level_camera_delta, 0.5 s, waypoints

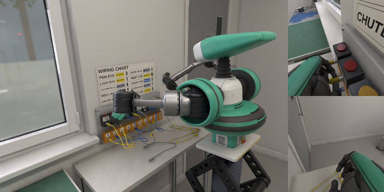R 237 384 1276, -6 85 53, 99 0 10, 10, tips 17 29 106, 17 65 108, 6 43 74, -10 40 66, -21 39 59. L -207 470 1076, -24 89 38, 72 -10 69, 1, tips 16 -35 106, 18 -57 108, 7 -46 62, -10 -43 56, -22 -42 51. Base. Camera 666, -1 27 96, 100 5 0

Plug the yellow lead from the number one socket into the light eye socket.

R500500500500500500501t500500500i500500500m500500500r500500500l500500500 L502500498500500500499t505482489i505519488m500500500r500500500l500500499 B500500500
